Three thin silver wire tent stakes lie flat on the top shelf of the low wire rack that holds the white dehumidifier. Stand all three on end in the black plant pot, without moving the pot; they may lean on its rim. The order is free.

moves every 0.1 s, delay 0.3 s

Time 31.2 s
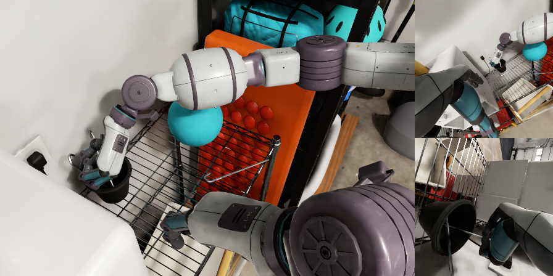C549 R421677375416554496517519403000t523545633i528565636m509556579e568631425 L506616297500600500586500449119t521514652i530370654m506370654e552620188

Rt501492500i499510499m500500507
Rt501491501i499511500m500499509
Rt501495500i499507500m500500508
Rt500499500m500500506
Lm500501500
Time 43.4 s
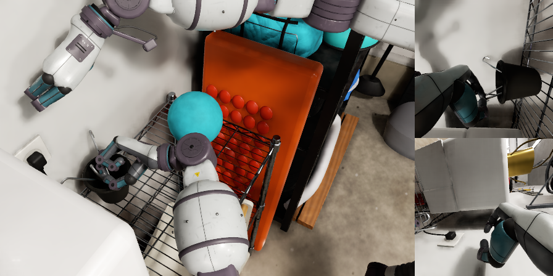C549 R419615379428568509479491403009t524537633i526579636m509554593e567593430 L435677370424547456561529426000t523454633i528434636m509444579e520666263

Lt501498499i501503498
L500499501t500499500i500501500
Lt500501500i500499500
L501499500
Lt500502500i500498500
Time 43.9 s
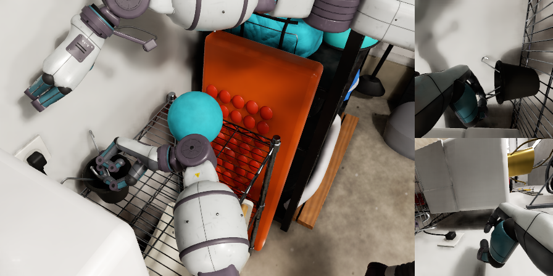C549 R419615379428568509479491403009t524537633i526579636m509554593e567593430 L435677370424547456561529426000t524454633i528434636m509444579e521666263

L500500500t500503500i500496500m500501502
Lt500506500i499492500m500501504
Lt500508500i498490500m500500507
Lt500504500i499494500m500500507
L508497504t500501500i500499500m500500507
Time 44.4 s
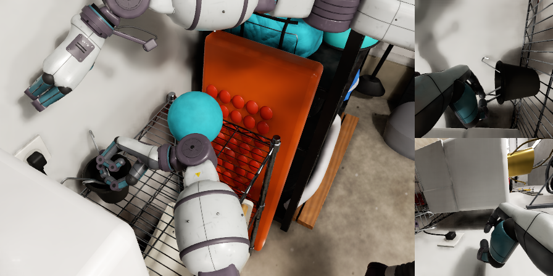C549 R419615379428568509479491403009t524537633i526579636m509554593e567593430 L436677370424547456561529426000t524457633i528431636m509445580e521666263

L520493511t500502500i500498499m500501506
L530487518t500506501i499494500m500501505
L535481522t501509501i499491500m500500503
L534477521t500511501i498489500e496500519
L530475518t500510501i499491499
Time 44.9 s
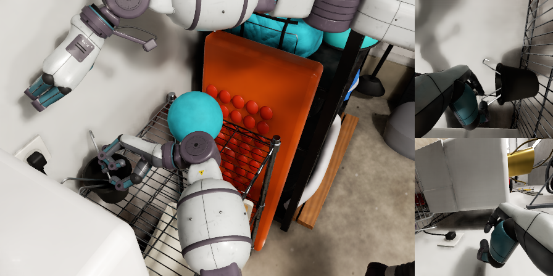C549 R419615378428568509479491403009t524537633i526579636m509554593e567593430 L441675373424547456560529426008t524463633i526423635m509446591e521668266

L522475514t500505499
L516478510t500501499i500497500
L510484506
hold
hold
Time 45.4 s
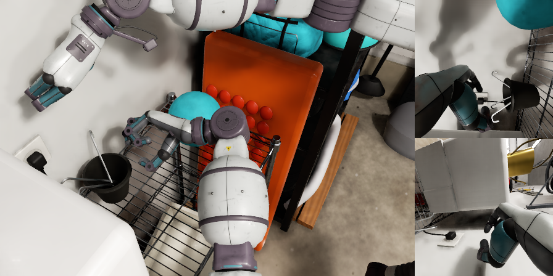C549 R419615379428568509479491403009t524537633i526579636m509554593e567593431 L456663382423547456560529426028t524476634i525410635m509446593e519667275

hold
L500500500
hold
hold
hold
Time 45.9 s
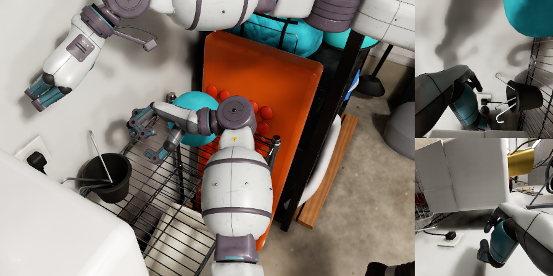C549 R419615379428568509479491403009t524537633i526579636m509554593e567593431 L458660383424547456561529426027t524475633i525409635m509446593e519667276

hold
hold
hold
hold
hold
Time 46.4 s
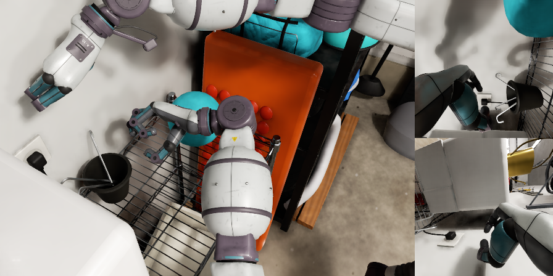C549 R419615379428568509479491403009t524537633i526579636m509554593e567593431 L458660383424547456561529426027t524475633i525409635m509446593e519667276

done
